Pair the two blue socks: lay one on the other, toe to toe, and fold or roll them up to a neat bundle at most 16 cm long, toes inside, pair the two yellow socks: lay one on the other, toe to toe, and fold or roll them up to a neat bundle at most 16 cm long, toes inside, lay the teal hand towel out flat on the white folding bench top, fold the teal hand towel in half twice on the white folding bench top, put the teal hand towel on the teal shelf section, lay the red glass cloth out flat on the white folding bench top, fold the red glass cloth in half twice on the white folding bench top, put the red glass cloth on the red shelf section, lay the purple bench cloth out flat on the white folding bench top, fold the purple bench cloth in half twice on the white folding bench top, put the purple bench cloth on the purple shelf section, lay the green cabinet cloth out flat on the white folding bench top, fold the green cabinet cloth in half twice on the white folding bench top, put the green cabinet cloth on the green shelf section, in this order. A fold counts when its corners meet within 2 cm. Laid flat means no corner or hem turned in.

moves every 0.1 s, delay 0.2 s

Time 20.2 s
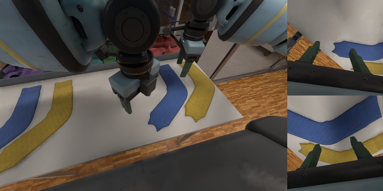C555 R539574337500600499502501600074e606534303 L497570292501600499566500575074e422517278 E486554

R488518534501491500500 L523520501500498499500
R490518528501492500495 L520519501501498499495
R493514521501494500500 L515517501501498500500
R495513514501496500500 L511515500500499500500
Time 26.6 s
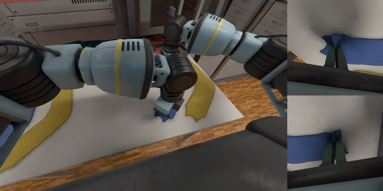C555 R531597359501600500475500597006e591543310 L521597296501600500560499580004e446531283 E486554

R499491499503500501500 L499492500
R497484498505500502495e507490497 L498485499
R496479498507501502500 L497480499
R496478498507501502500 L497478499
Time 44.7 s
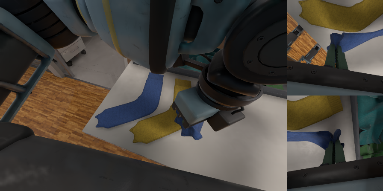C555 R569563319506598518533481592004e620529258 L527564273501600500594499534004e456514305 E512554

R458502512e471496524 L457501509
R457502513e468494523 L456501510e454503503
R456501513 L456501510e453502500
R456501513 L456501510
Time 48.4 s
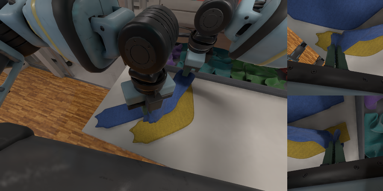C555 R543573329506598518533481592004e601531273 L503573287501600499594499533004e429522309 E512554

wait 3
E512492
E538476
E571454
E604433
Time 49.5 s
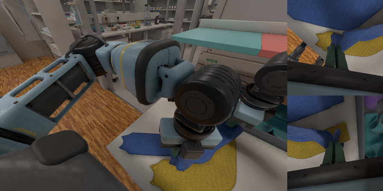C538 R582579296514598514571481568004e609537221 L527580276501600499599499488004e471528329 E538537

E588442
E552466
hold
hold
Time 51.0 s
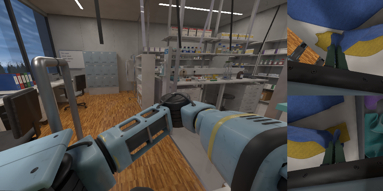C518 R605587243519598504596481521004e590545164 L549588254500600498578499437004e528537328 E569517

R500500495500504500500 L502500503500504500500 B499486519
R500500494500504500500 L502500502500504500500 B499485520
R500500495500504500500 L502500503500504500500 B498485520
R500500496500504500500 L502500503500504500500 B498485520
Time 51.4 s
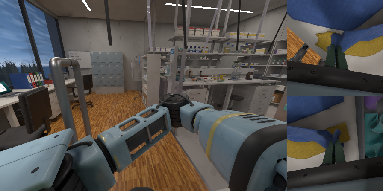C518 R605587241519598503597481515004e590546163 L549588256500600498575499433004e527537330 E569517

R499500496500503500500 L502499503500503500500 B499486519
R500500496500503500500 L502500502501503500500 B499487517
R501500497500503500500 L502500502500503500500 B499489515
R500500497500503500500 L501500502500502500500 B499491512
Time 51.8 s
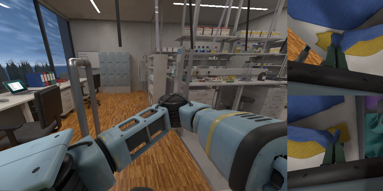C518 R605587239519598502598481510004e590546161 L550588257500600498571499430004e527538331 E569517

L501500502500501500500 B499493509
R499500499 L501500501500501500500 B499495506
hold
L500500501 B500499501
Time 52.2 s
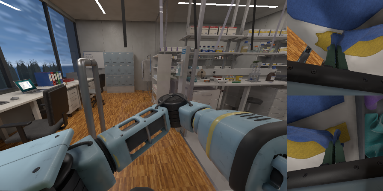C518 R605587238519598502598481507004e591546161 L551588257500600499569499427004e526538331 E569517

R500500500500501500500 L500500501500501500500 B500499502
B500498503
R500500499500501500500 L500500500 B500497504
R500500498 L501500501500501500500 B500496505
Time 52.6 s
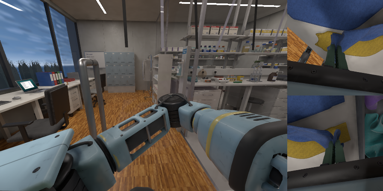C518 R605587237519598502598481506004e591546160 L551588257500600498568499427004e526538330 E569517

R500500498500501500500 B500495507
R500500498500502500500 L501500501500502500500 B499494508
R500500498500502500500 L501500501 B499493509
R499500497500502499500 L501500501500502500500 B499493510
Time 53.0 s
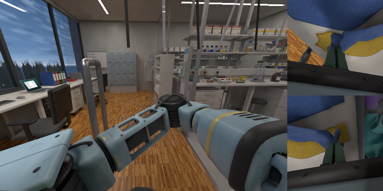C518 R605587237519598501598481505004e590546160 L551588258500600498567498426004e526538331 E569517

R500500497500502499500 L501500501500502501500 B499492511
R500500498499502500500 L501500502500502501500 B499491511
R500499497500503500500 L502500502501502500500 B499491512
R500500497500503500500 L502500502501503500500 B499491513
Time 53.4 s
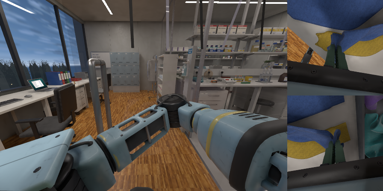C518 R605587236520598501598480502004e590546159 L552588258500600498565499424004e526539331 E569517

R499500497500503500500 L501500502500503500500 B499490514
R499500497500502500500 L501500502500503500500 B499489514
R500500496500502500500 L502500501500503500500 B499489514
R500500496500503500500 L502500501500503500500 B499489514
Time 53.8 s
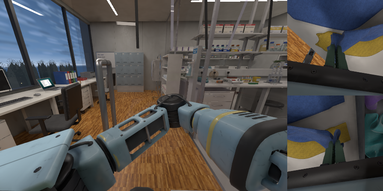C518 R605587234519598499598481497004e590546158 L552588259500600498561499421004e526539331 E569517

R499500497500503500500 L502501502500503500500 B499489514
R499500497500503500500 L502500502500502500500 B499490514
R499500497500503500500 L502500502500502500500 B499490515
R499500497500503500500 L502500502500503500500 B499489515
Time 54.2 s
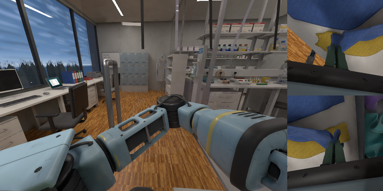C518 R605587233519598499598481494004e590546157 L553588260500600498558499418004e526540332 E569517

R499500497500503500500 L502500502500503500500 B499489514
R500500496500502500500 L502500501500503500500 B499490513
R499500497500502500500 L502500502500502500500 B499491513
R499500498500503500500 L501500502500502500500 B500491512
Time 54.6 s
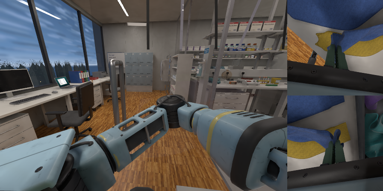C518 R604587232519598498598481489004e590546157 L554588261500600498554499416004e525540333 E569517

R499500498 L501500501500502500500 B500491511
R500500497500502500500 L502500501500502500500 B499492510
R500500497500502500500 L502500501500502500500 B499493510
L500500501500502500500 B499494509
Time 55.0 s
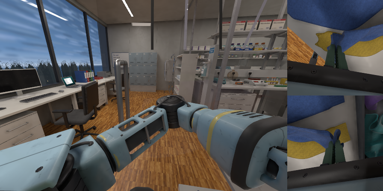C518 R604587230519598497597481486004e590546156 L555588261500600498552499414004e525540333 E569517

R499500499500501500500 L501500501 B499494508
R499500499500502500500 L501500501501501500500 B500495506
L501500500501501500500 B500496505
R500500500 L501500501500501500500 B500497504
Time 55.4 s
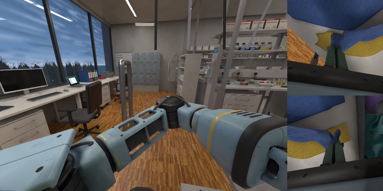C518 R604587230519598497597481484004e590546155 L555588262500600498550499413004e525541333 E569517

Le498497501
R500500499e499496499 B500499501
Le501498500
hold
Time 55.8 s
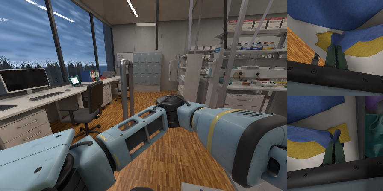C518 R603587229518598497597481483004e590546155 L555588262500600499549499413004e525540333 E569517

hold
hold
hold
hold
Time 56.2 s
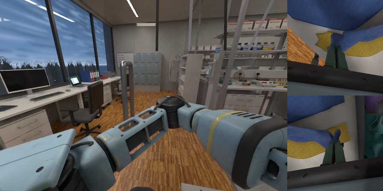C518 R604588229519598497597481483004e591547155 L556589262500600499549499413004e525541333 E569517

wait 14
E499500
E486507
E460519
E426535
E393551
E370562
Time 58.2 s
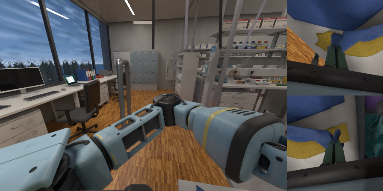C519 R603588235519598498597481488004e594546160 L554588265500600499553499415004e519540334 E566519

E359567
E362565
E378558
E406545
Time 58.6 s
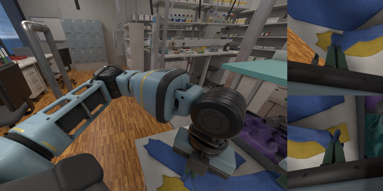C533 R586582285517598507591481537004e615540214 L528583287501600499588499452004e465534330 E537532

E441528
hold
hold
hold
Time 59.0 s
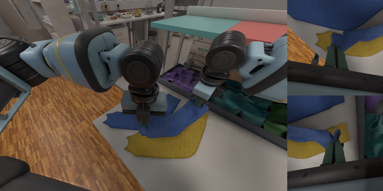C545 R552577318513598514566481573004e608536268 L499578295501600499600499495004e423529306 E511545

hold
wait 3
R500500501 L500500501 B499500501
R501500502 L501500503 B497499502
R502500504500501500500 L501500505500501500500 B495498504
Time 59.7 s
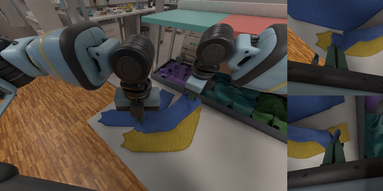C546 R549577321512598515563481575004e607535272 L496577295501600499600499499004e420529304 E509546

R504500505 L502500507 B493497506
R504500506500501500500 L503500509500501500500 B491496507
R504500508500502500500 L503500511500502500500 B490495508
R505500509 L504500512500502500500 B488494509
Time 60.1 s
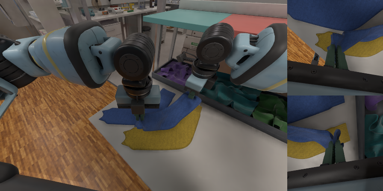C546 R550577323512598514564481575004e607535272 L497577298501600499600499498004e420529304 E509546

R506500509501502500500 L504500513500502500500 B487494510
R506500509501502500500 L504500514501502500500 B487494511
R506499510500502500500 L504500515501502500500 B486494512
R506500511500502499500 L504500515500502500500 B486493512
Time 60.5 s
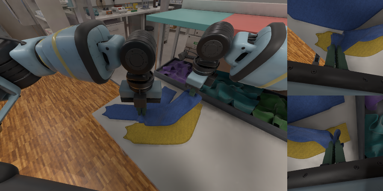C546 R552577326512598514566481573004e606535273 L499577303501600499600499495004e422530305 E509546

R507500511501503499500 L505500514500502500500 B486493511
R507500510 L505500514500502500500 B486494511
R506500509500502500500 L504500513500502500500 B487494510
R504500508500502500500 L503500512501502500500 B488495509
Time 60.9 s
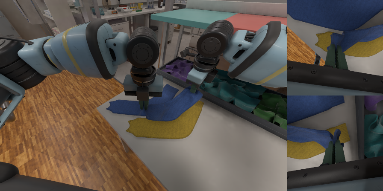C546 R555577331514598514569481570004e605535274 L501577310501600499600499492004e424531306 E509546

R505500508500502500500 L504500511501502500500 B490495508
R504500507 L504500508 B492496507
R503500505500501500500 L503500507500501500500 B493497506
R502500504 L502500505 B495498504
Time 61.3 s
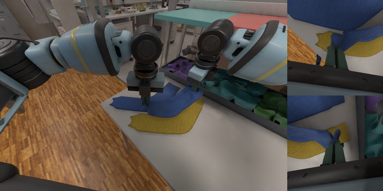C546 R557577335514598513571481568004e604536274 L502577315501600499599499489004e426531306 E509546

R501500502 L500500503 B497499502
hold
hold
L500500500
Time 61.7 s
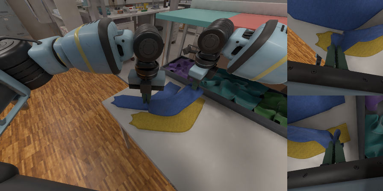C546 R558577336514598513571481568004e604536274 L503577316501600499599499488004e427532305 E509546

hold
hold
R499497502501500500500 L498496501
R499493504502500500500 L496492501
R497488507503500500500 L493488502
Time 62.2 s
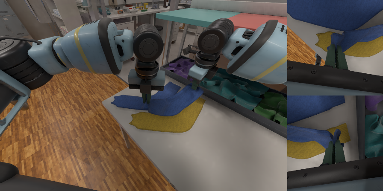C546 R558577336514598513571481568004e604536274 L503577316501600499599499488004e427532305 E509546

R496487509504500500500 L491486504
R494488510504500500500 L489487505
R493491511504500501500 L488490505
R491496511504500502500 L487495505
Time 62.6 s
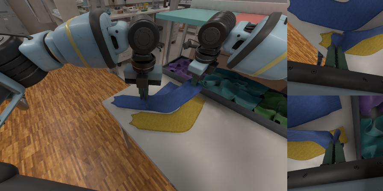C546 R556572339514597518571478567004e602534275 L500572318501600500599499488004e425530305 E509546

R489500511503500503500 L485499506
R486503513502500504500 L482502507
R484504514502499504500 L480504508
R483505514502499504500 L480505509
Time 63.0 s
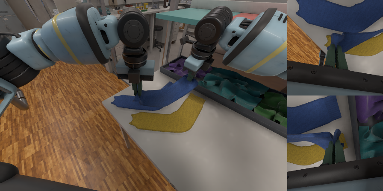C546 R552570344510597522572477566004e599533276 L494570320501600499599499488004e420529304 E509546

R483505513501499505500 L480506510
R485506513501500505500 L483506510
R487507512501500504500 L486507510e489502497
R489508510500499503500e490502504 L490508510e492501498
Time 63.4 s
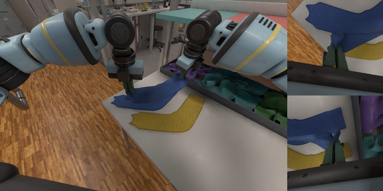C546 R545573350503597524573481566004e594535279 L485573324501600499599499488004e413531302 E509546

R492510509499499503500 L492510509
R493512508499500503500 L495513510
R494517508498500503500 L496517510
R494518508498500503500 L497518510
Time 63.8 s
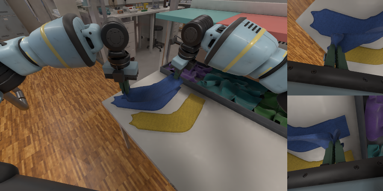C546 R540576354498597523573485567004e589537281 L481576328501600499599499488004e409532301 E509546

R495519507498500503500 L497518509
R496518506499500503500 L498517508
R496517505499499503500 L499517507
R497517505498499503500 L498517506
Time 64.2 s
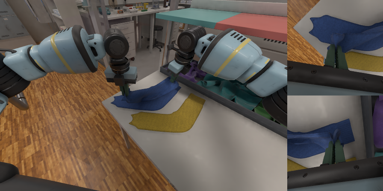C546 R538584357494598520574491567004e585541283 L480584332501600499599499488004e409536302 E509546

R497517505498500503500 L497517506
R497517505498500503500 L497516506500501501500
R497516505498500503500 L498516505500502501500
R498512504498500503500 L499512504
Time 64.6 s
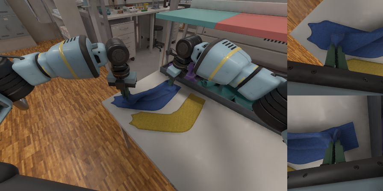C546 R537592359489598518573496568004e583545284 L479591335501600499599499488004e409540302 E509546

R498508502 L499508503e500500500
R499504501500499501500 L499504501
hold
hold
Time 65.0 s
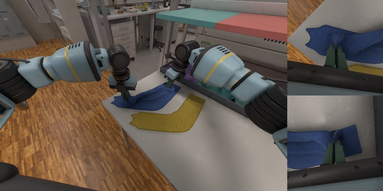C546 R536596361486598515573500568004e580548284 L478596337500600499599500486004e409542302 E509546

L500500500500501501500
hold
L500500500500500500500
hold
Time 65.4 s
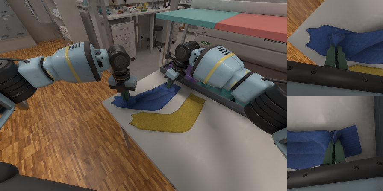C546 R536597361486598516573500569004e580549284 L478596337500600499599500485004e409542302 E509546

R500499500 L500499500
R500494499500500499500 L501494499
R501487498501501498500 L501487498
R502477497502501496500e504484500 L501478497
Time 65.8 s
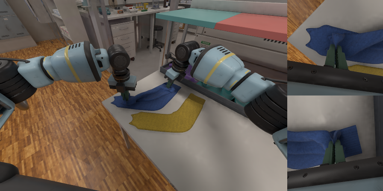C546 R536596361486598515573500568004e580549284 L478596336500600499599500486004e409542302 E509546

R503470496503501494500 L502470496
R503466496504501494500 L502466495
R505467495504501494500 L502466493
R505470494503500494500 L502470493
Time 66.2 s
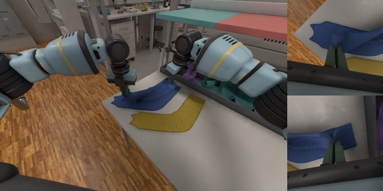C546 R537586360493598519574492567004e582543284 L479585335500600499599500486004e409538302 E509546

R505476493502500494500 L503477492
R506483491501501495500 L505484489
R508489487500501496500 L507489485e502490500
R512492482499501496500e516492494 L508491480
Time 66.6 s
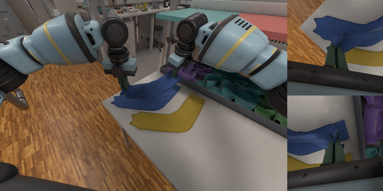C546 R539574357501597524573483566004e584536283 L480574332500600499599500486004e410533302 E509546

R514493478499500496500 L510493476
R514493478499500496500 L510494476
R513495479498501496500 L509495477
R510496484498501497500 L507496482
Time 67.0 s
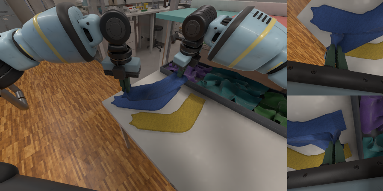C546 R544570349507597523572479566004e590533281 L484570323500600500599500486004e411529301 E509546

R506498489499500498500 L505499488
R502501494499500499500 L503501494
R499504498499500500500 L501504498
R498508499500500502500 L499507500
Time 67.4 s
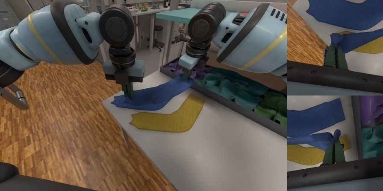C546 R548569342511597521572477566004e596532278 L487569316500600499599500486004e412528302 E509546

R498510499500500503500 L499510501
R498512500500500503500 L500512502
R498513501500499503500 L499513502
R498514501500499504500 L499514501
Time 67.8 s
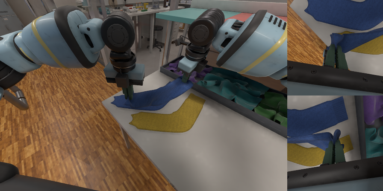C546 R547572342508597521573480566004e597534278 L487572316500600499599500486004e412529302 E509546

R498514501499500504500 L499514501
R496514503499500504500 L499513504
R495514506500499504500 L497514508
R493514510500499505500 L495515512
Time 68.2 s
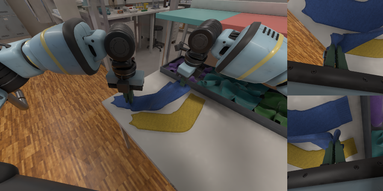C546 R546578342503598520573485566004e598538278 L486578317500600499599500486004e411533302 E509546

R491514513500500505500 L494514515
R490514514500500505500 L494514515
R491513514499499505500e489505505 L494513516e497503499
R492512514499499504500 L494512515
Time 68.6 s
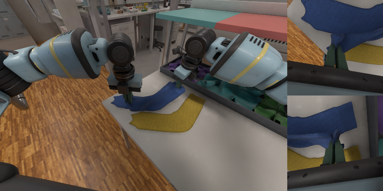C546 R542584347496598520574490567004e596542279 L484584322500600499599500486004e410536302 E509546

R493511513499500503500 L494511514
R494512512499500502500 L494511513
R494510513499500502500 L494510514
R495509512499500502500 L495509512
